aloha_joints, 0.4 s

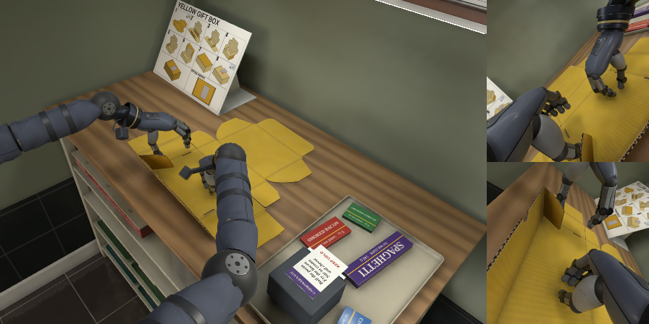R joints 78 15 -76 47 89 -53 -24, 721 -54 898, 3 3 -100, 64 77 4, 12, tips 15 33 124, 21 61 125, 4 61 125, -12 61 122, -28 63 109. L joints 80 22 -74 54 92 -45 -21, 751 80 965, 18 -18 -97, -69 68 -26, 63, tips 15 -8 124, 21 -86 126, 4 -86 125, -12 -87 122, -28 -89 109. Torso joints 655. Base. Camera 76 -450 1653, 68 31 -66, 44 -90 3
[1.401, 0.390, -1.299, 0.936, 1.613, -0.779, -0.370, 0.66, 0.015, -0.008, 0.124, 0.021, -0.086, 0.126, 0.004, -0.086, 0.125, -0.012, -0.087, 0.122, -0.028, -0.089, 0.109, 1.364, 0.262, -1.333, 0.826, 1.558, -0.929, -0.420, 0.13, 0.015, 0.033, 0.124, 0.021, 0.061, 0.125, 0.004, 0.061, 0.125, -0.012, 0.061, 0.122, -0.028, 0.063, 0.109, 0.655, 0.000, 0.000, 0.000]

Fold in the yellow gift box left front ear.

[1.414, 0.339, -1.276, 0.811, 1.632, -0.792, -0.429, 0.67, 0.015, -0.007, 0.124, 0.021, -0.086, 0.126, 0.004, -0.086, 0.125, -0.012, -0.087, 0.122, -0.028, -0.089, 0.109, 1.336, 0.249, -1.333, 0.795, 1.563, -0.910, -0.449, 0.19, 0.018, 0.028, 0.126, 0.021, 0.061, 0.126, 0.004, 0.061, 0.125, -0.012, 0.062, 0.122, -0.028, 0.064, 0.109, 0.654, 0.000, 0.000, 0.000]
